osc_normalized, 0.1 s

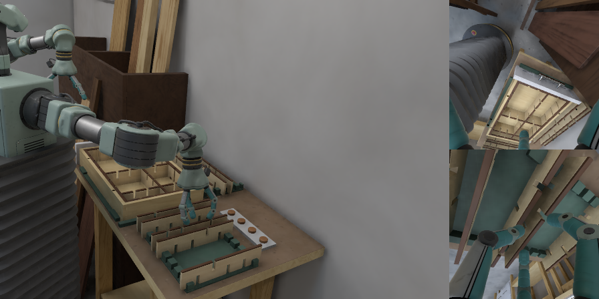R 191 -606 88, -12 -21 -97, -48 -85 24, 49, tips 0 -8 146, 39 23 146, -39 22 146. L 423 170 265, 0 0 -100, 89 45 0, 142, tips 0 109 127, 95 -55 129, -95 -55 129. Base. Camera -713 -1085 715, 85 38 -37, 44 -89 11

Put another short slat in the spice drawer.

[-0.002, 0.001, -0.004, 0.000, 0.000, 0.000, 0.32, 0.000, 0.000, 0.000, 0.000, 0.000, 0.000, 0.000, 0.000, 0.000, 0.000, 0.000, 0.000, 0.000, 0.000, 0.000, -1.00, 0.000, 0.000, 0.000, 0.000, 0.000, 0.000, 0.000, 0.000, 0.000, 0.000, 0.000, 0.000]
